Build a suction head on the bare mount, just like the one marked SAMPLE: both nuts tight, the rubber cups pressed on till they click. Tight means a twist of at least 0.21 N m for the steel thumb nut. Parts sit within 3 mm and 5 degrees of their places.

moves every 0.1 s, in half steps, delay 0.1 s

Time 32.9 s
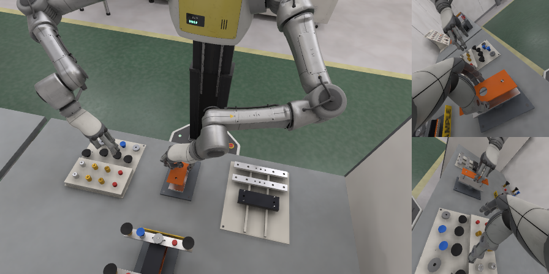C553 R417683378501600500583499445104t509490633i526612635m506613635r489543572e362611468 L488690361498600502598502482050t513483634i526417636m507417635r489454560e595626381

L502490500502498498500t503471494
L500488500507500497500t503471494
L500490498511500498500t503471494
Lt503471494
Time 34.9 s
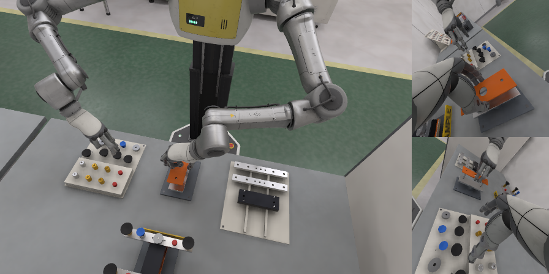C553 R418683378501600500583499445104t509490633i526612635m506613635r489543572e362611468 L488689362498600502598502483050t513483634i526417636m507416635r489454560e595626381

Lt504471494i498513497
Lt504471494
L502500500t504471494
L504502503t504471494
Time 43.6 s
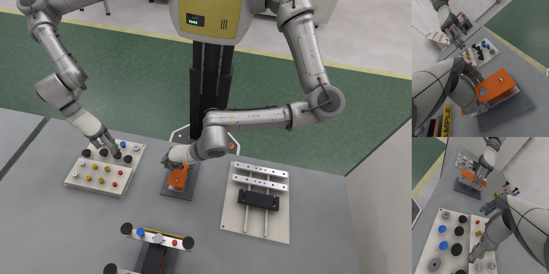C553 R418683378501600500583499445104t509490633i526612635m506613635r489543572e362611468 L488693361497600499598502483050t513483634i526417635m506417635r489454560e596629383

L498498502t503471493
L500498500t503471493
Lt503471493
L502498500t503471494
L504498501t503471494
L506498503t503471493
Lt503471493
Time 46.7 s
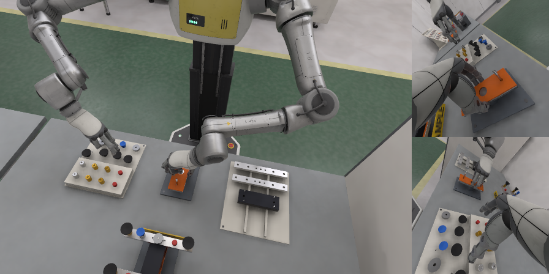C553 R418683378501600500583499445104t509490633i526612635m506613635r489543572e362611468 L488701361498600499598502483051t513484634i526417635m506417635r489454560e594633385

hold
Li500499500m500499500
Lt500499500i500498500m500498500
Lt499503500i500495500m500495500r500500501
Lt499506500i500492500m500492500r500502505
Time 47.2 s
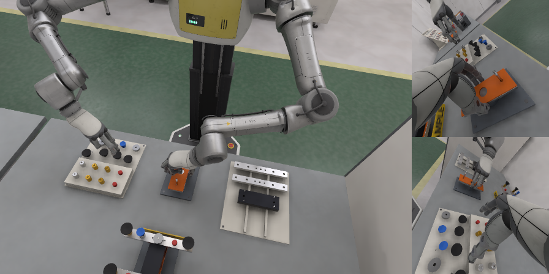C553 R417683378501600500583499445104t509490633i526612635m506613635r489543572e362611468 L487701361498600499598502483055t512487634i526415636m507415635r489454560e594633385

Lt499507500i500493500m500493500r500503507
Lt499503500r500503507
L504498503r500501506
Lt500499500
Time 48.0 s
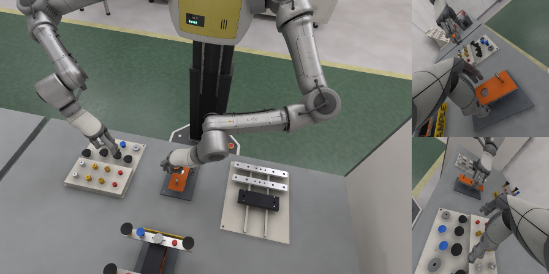C553 R417683378501600500583499445104t509490633i526612635m506613635r489543572e362611468 L489697361498600499599502486069t512492634i526407635m507407635r489457571e596631385

L560488484502466500500
L560496484500464500500
L560498484500466500500
L560498482502466498500
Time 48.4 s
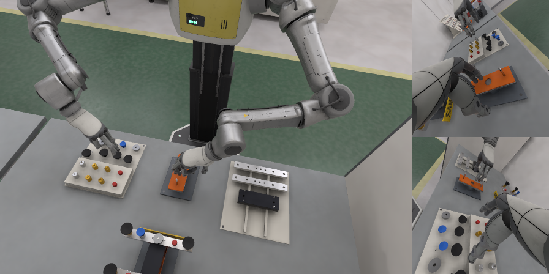C553 R418683378501600500583499445104t509490633i526612635m506613635r489543572e362611468 L500693358498600499600502509069t512492634i526407635m507407635r489457571e607632390

L562500482502464498500
L560500484500466500500
L560498484500466500500
L557498485500466500500
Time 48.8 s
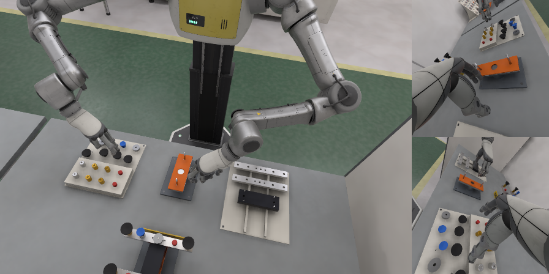C553 R418683378501600500583499445104t509490633i526612635m506613635r489543572e362611468 L513693353498600500594502535069t512492634i526407635m507407635r489457571e617635398

L557500485500464498500
L558500483500464498500
L558498483500466498500
L557498485498466498500
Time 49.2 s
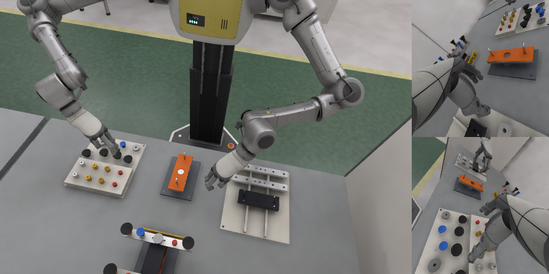C553 R418683378501600500583499445104t509490633i526612635m506613635r489543572e362611468 L525693349499600500581501559069t512492634i526407635m507407635r489457571e624638406

L559500488498466500500
L559500488500466500500e520506526
L559498486500464498500
L560498482500464498500
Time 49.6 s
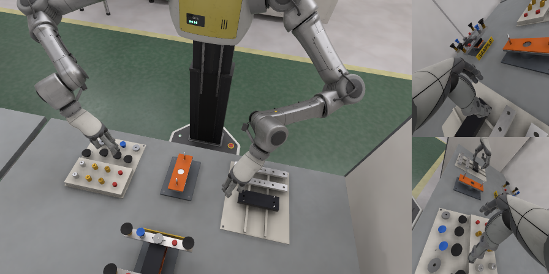C553 R418683378501600500583499445104t509490633i526612635m506613635r489543572e362611468 L540693345499600500560501580069t512492634i526407635m507407635r489457571e631640415

L558498481500466498500
L557498485500466498500
L557500487500466498500
L557500485498466498500
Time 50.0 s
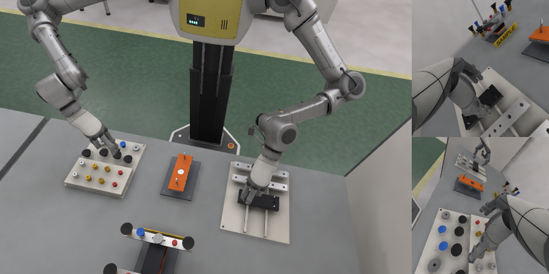C553 R418683378501600500583499445104t509490633i526612635m506613635r489543572e362611468 L551692342499600501540500592069t512492634i526407635m507407635r489457571e633641419

L545514487498472498500
L526536492500484498500
L511536498500494500500
L502518500
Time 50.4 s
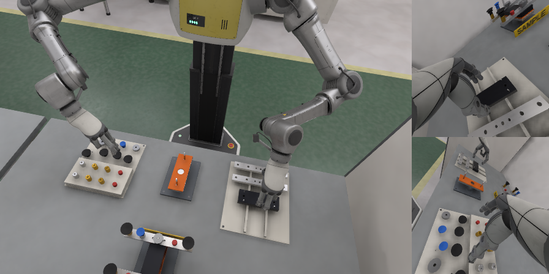C553 R418683378501600500583499445104t509490633i526612635m506613635r489543572e362611468 L560696339500600501520499598069t512492634i526407635m507407635r489457571e633644423

hold
hold
hold
L498514502t501497500i500503500m500503500
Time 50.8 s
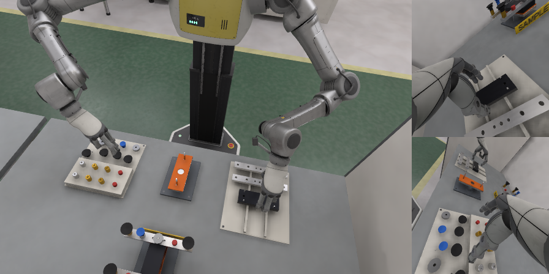C553 R418683378501600500583499445104t509490633i526612635m506613635r489543572e362611468 L560699339500600500520500598069t512492634i526407635m507407635r489457571e632646424

L496530501t500494500
L496534501t500499500i500501500m500501500
L500532502t500496500i500502500m500502500
L500522502t500501500i500501500m500501500e492506499
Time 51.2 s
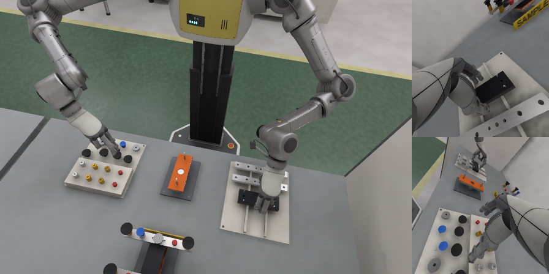C553 R418683378501600500583499445104t509490633i526612635m506613635r489543572e362611468 L560706338500600501520499598063t512488634i526410635m507409635r489457571e629649425

L502510502
L502502500t500501500i500499500
hold
hold
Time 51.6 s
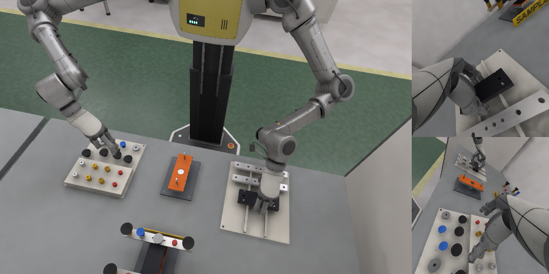C553 R418683378501600500583499445104t509490633i526612635m506613635r489543572e362611468 L560708338500600500520500598062t512488634i526410635m506410635r489457571e629649425

L502500502
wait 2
Lt500498500i500502500m500502500
Lt501495500i500505500m500505500
Lm500505500
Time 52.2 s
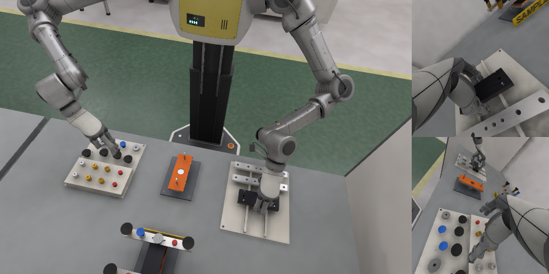C553 R418683378501600500583499445104t509490633i526612635m506613635r489543572e362611468 L560708338500600500520500598062t512488634i526410635m506410635r489457571e629649425

Lt501496500i500505500m500505500
Lt501496500i500505500m500505500
Li500505500m500505500
Lt501496500i500501500m501500500
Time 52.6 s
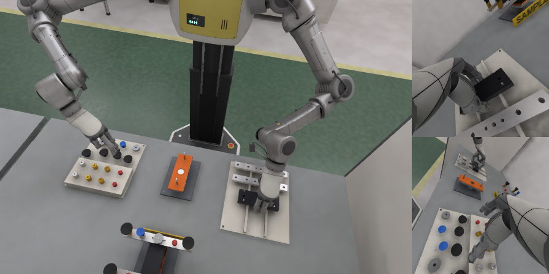C553 R418683378501600500583499445104t509490633i526612635m506613635r489543572e362611468 L560708338500600500520500598050t513483634i526416635m506416636r489457571e629649425

Lt500496500i500502500m500503499
Lt501483497i499508498m500509497r500499498
Lt502472493i498515497m499515495r500500497
Lt503468491i498517496m499516495r500500497
Lt503468491i499517497m499517495r500500497
L500496502t503468491r500500497
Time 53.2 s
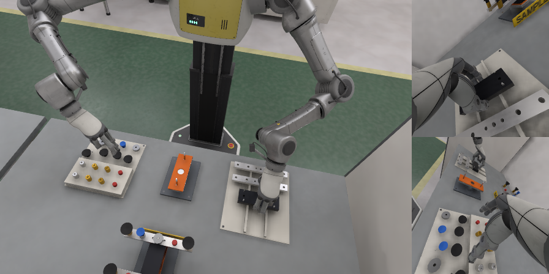C553 R418683378501600500583499445104t509490633i526612635m506613635r489543572e362611468 L560708338500600500520500598044t514479634i525419635m506419635r489457568e629649425

Lt502469491m500517495r500500497
L498490502t502468491r500499497
L489466504500504500500t502468491r500499497
L481442507500512500500t502468491r500499497
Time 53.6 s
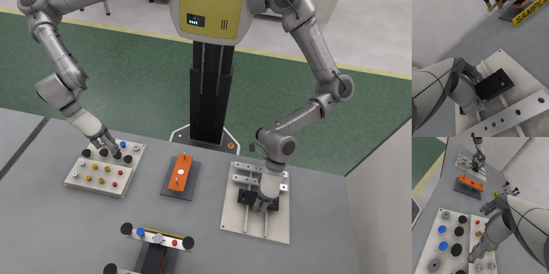C553 R418683378501600500583499445104t509490633i526612635m506613635r489543572e362611468 L560707338500600501520500598044t514479634i526419635m507419635r489456564e629649425

L463448512498522498500t503468490
L450464518500530500500t503468490r500499498
L446474519500536500500t503468490
L448478518500536500500t502468491r500498499
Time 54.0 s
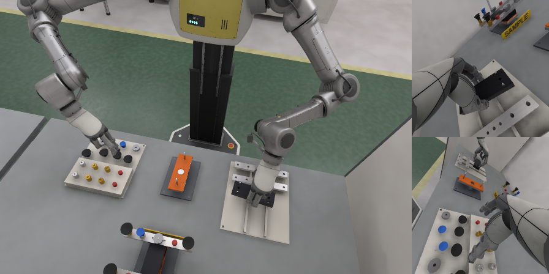C553 R418683378501600500583499445104t509490633i526612635m506613635r489543572e362611468 L552698341500600500535500594044t514479634i526419635m507419635r489455561e630645420

L446480517502536500500t502468491
L444480519502536502500t503468491
L444478521500536502500t503468491e488476462
L446478521500536500500t503468491e487474459
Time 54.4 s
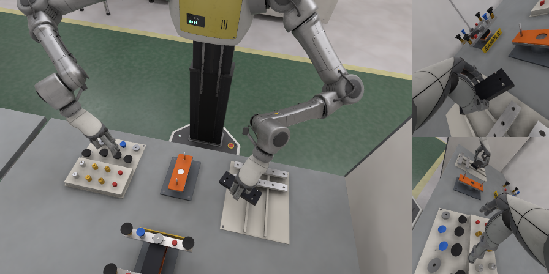C553 R418683378501600500583499445104t509490633i526612635m506613635r489543572e362611468 L540694344501600500559499581044t514479634i526419635m507419635r489453560e629641414

L446480521500534500500t503468491e482476461
L444480521502534502500t503468491
L446480521502536502500t503468491
L448480522500536500500t503468491
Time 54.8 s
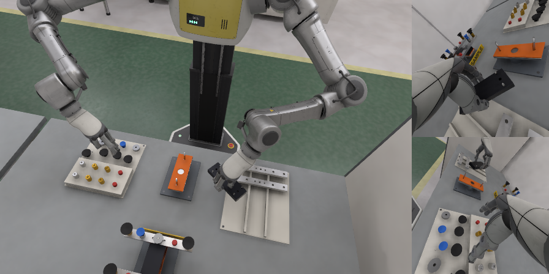C553 R418683378501600500583499445104t509490633i526612635m506613635r489543572e362611468 L527691349501600500578499562044t514479634i526419635m507419635r489453560e625636406

L446480521500536502500t503468491
L444478521502536502500t503468491
L444478521502534500500t503468491
L442478521500534500500t503468491
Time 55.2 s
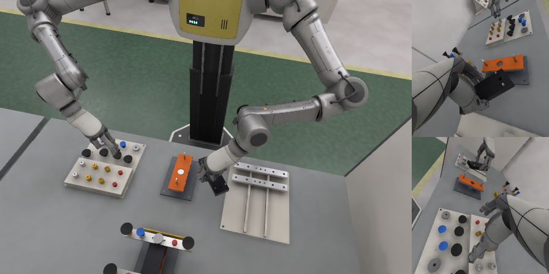C553 R418683378501600500583499445104t509490633i526612635m506613635r489543572e362611468 L515687353501600500592499539044t514479634i526419635m507419635r489453560e620631397

L444478519500536500500t503468491
L444478519500536502500t503468491
L444478521502534502500t503468491
L445480523502534500500t503468491
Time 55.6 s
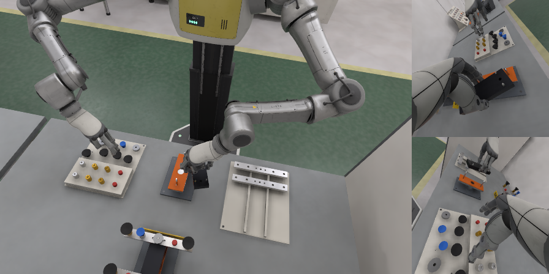C553 R418683378501600500583499445104t509490633i526612635m506613635r489543572e362611468 L501683358500600500600500509044t514479634i526419635m507419635r489453560e607625386

L448480520500534500500t503468491i498517496
L453482516500532500500t503468491
L465500512500524500500t503468491
L480518509500514502500t503468491m499516496
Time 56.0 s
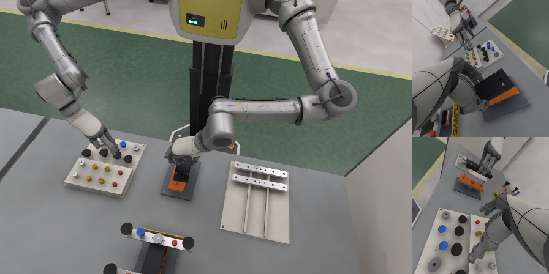C553 R417683378501600500583499445104t509490633i526612635m506613635r489543572e362611468 L491680361501600500599499487044t514479634i526419635m507419635r489453560e599622381

L495522505t503468491
L504514503t503468491
L504508503500500500500t503468491
Lt503468491
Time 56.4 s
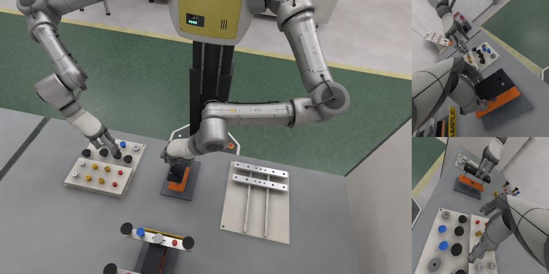C553 R418683378501600500583499445104t509490633i526612635m506613635r489543572e362611468 L488685362500600500598500480044t514479634i526419635m507419636r489453560e595624380

Lt503468491
Lt503468491
Lt503468491
Lt503468491
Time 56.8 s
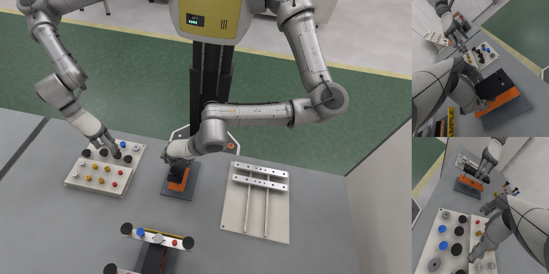C553 R417683378501600500583499445104t509490633i526612635m506613635r489543572e362611468 L488685362501600500598499480044t514479634i526419635m507419636r489453560e595624380

Lt503468491
L504498503t503468491
L504500501500498500500t503468491
Lt503468491
Lt503468491
Lt503468491
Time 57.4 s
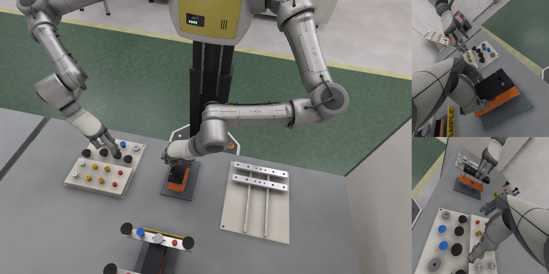C553 R417683378501600500583499445104t509490633i526612635m506613635r489543572e362611468 L488686362501600500598499481044t514479634i526419635m507419636r489453560e595624381

Lt503468491
Lt503468491
L502498502t503468491
L502500502t503468491
L504500503t503468491
L504500501t503468491
Lt503468491
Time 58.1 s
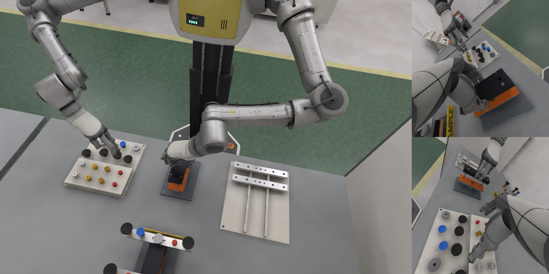C553 R417683378501600500583499445104t509490633i526612635m506613635r489543572e362611468 L488687362501600500598499481044t514479634i526419635m507419636r489453560e595625381

L504498503t503468491
Lt503468491
Lt503468491
L503496505t503468491
Lt503468491
